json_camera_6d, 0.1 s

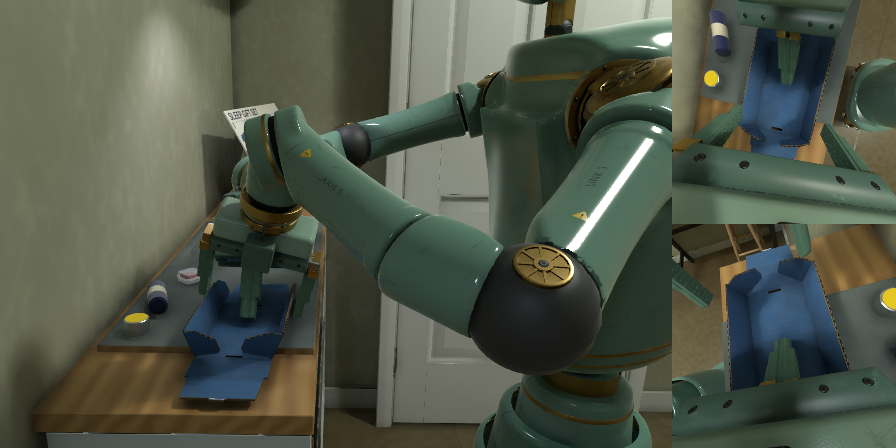R -123 123 762, -3 91 -41, -100 -3 2, 0. L -103 88 674, -24 79 57, 97 25 5, 109. Base. Camera 349, 1 -96 -26
{"right": {"position": [-0.123, 0.123, 0.762], "rotation": [-0.009, -0.413, -0.911, -0.999, -0.027, 0.022], "gripper": 0.000}, "left": {"position": [-0.103, 0.088, 0.674], "rotation": [0.099, -0.563, 0.820, 0.967, 0.249, 0.055], "gripper": 0.109}, "base": [0.000, 0.000, 0.000]}

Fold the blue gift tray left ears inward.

{"right": {"position": [-0.123, 0.133, 0.766], "rotation": [-0.015, -0.397, -0.918, -0.999, -0.021, 0.026], "gripper": 0.000}, "left": {"position": [-0.104, 0.091, 0.682], "rotation": [0.105, -0.568, 0.816, 0.966, 0.252, 0.051], "gripper": 0.109}, "base": [0.000, 0.000, 0.000]}
